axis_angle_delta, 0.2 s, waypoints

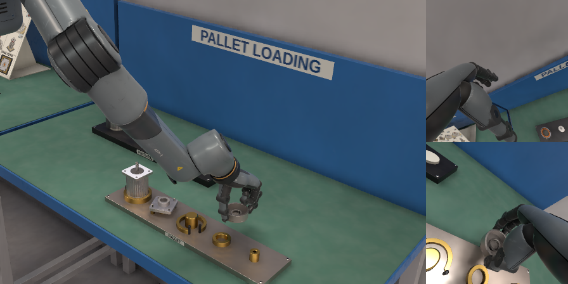R 269 -588 73, 0 0 -100, 94 -35 0, 49, tips 17 14 124, 26 79 124, 6 79 124, -14 42 57. L 578 -54 647, 0 0 -100, -100 0 0, 96, tips 17 13 122, 29 -106 123, 6 -107 125, -18 -107 121. Camera -696 -1005 769, 80 40 -45, 47 -88 5

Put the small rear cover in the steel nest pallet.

right position: -0.2 0.1 0.0; gripper: 3.4; thumb: 0.1 1.4 -0.1; index: -0.1 -0.5 -0.1; middle: 0.0 -0.8 -0.2; ring: 0.0 -0.1 0.0
left position: 0.0 0.0 0.0
